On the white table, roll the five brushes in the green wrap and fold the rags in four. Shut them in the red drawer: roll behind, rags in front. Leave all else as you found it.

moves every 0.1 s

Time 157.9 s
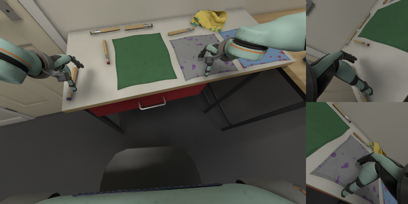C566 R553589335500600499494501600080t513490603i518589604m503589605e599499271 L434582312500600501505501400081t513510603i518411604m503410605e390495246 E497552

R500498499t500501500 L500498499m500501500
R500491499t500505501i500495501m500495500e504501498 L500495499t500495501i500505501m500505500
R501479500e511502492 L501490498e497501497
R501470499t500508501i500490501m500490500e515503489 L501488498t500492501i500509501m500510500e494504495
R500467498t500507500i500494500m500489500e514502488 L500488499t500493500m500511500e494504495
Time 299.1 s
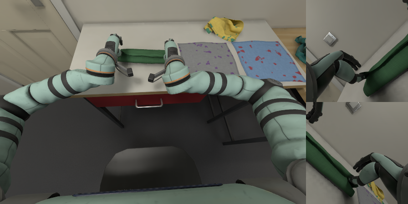C566 R515584346501577564500436577026t513520605i518559605m504559605e589576293 L466584351500576565499565424025t512479605i518442605m503441605e396576277 E497552

Rt500493500 L500498500
R500498499
hold
hold
hold
R500495495 L500495495
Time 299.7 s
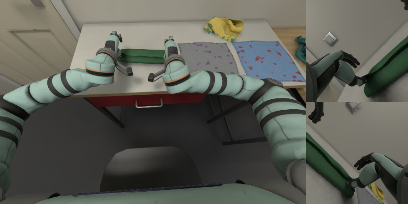C566 R515583346501577564500436577040t513513605i518566605m504566605e589576293 L466584351500576565499565424040t512487604i518435605m503434605e396576277 E497552

R500492491 L501491492
R501490490 L501490491
R501490492499500500500t500502500i500498500m500497500 L501490492499500500500t500498500i500502500m500503500e499495502
R499490499494500502500t500505500i500497500m500499500 L502491497494501498500t500495500m500502500e500490506
R497491506489499504500t500503500i500498500m500498500e497490507 L504491503489502497500t500497500m500502500
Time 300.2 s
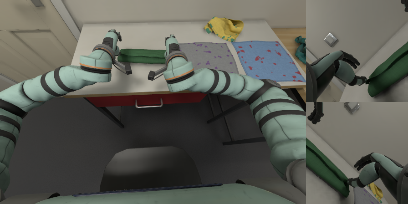C566 R515579344499581559501441581035t513516605i518564605m504564605e587577293 L467579348502580560499560420036t513484604i518436605m503436605e395574278 E497552

R496491510487498504500t500504500i500497500m500498500 L505491506486503496500t500496500i500502500m500502500
R496490510486498504500t501513497i500491498m500495499 L506490506485503496500t501487498i500509499m500505499
R496490509486499505500t500504500i500495500m500496500 L506490505486503496500t500496500i500504500m500505500
R496491508486499505500t500505499i500497500m500498500 L505490505486503496500t500497500i500504500m500505500
R496491508486498504500t501512497i499492499m500495499 L504491506486503497500i500502501m500504501
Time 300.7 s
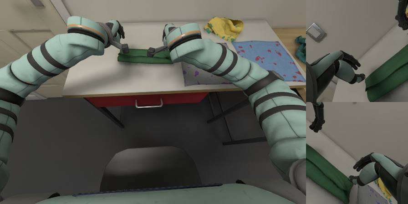C566 R512576349490593535503465594022t513524604i518557605m504560605e585572297 L470576351511593536498536407023t513477604i518442605m503442605e398566283 E497552

R495492508486498504500t499501500i500497500m500496500 L504492506486502496500t500494499i500504500m500502500
R494496511486499506500t499500501i500497500m500496500 L505498509486502495500t500500501i500501500m500502500
R493501514487499507500t499497502i500498501m500497501 L506502512486501494500t500497501i500505500m500506500
R493504515487500508500t500500501m500496500 L506504514486500493500t500498501
R493505515487500508500t500503500i500496500m500495500 L506506514486500494500t500495500i500505500m500506500
